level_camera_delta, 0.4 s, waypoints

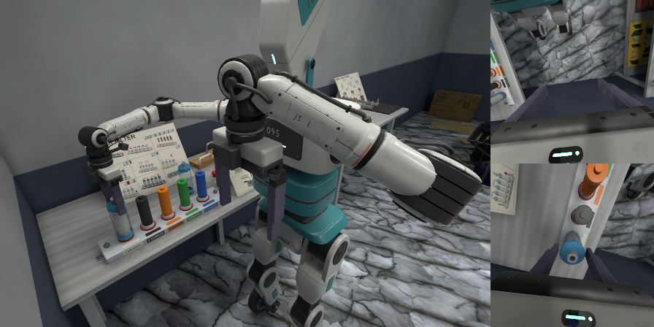R -459 546 710, 0 100 0, 77 0 -64, 68. L -4 330 398, 0 100 0, 67 0 -74, 128. Base. Camera 1516, -1 48 88, 100 2 0

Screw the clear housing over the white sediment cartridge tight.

R500500500500500500496 B500500500
